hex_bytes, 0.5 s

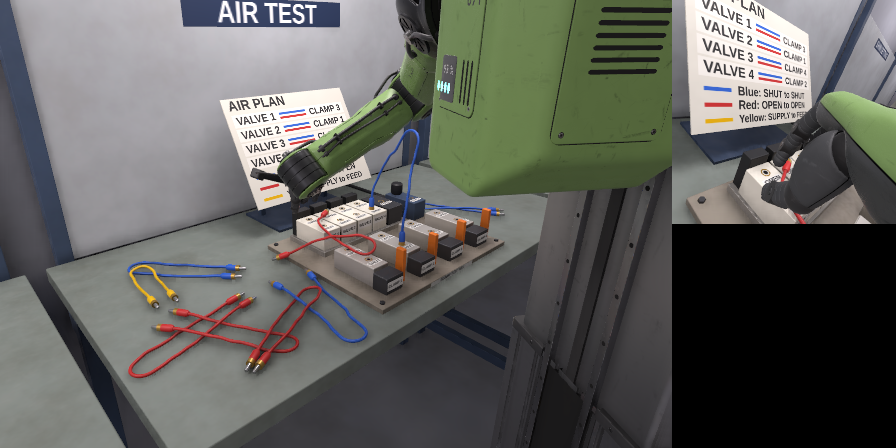R -79 354 947, -17 87 46, 25 -42 87, 4, tips 19 30 125, 21 64 125, 6 33 91, -12 73 122. Base. Camera 1361, 0 39 92, 100 0 0

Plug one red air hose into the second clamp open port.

7626F1A26800800800F55800800800800800800800800800800800800800800800
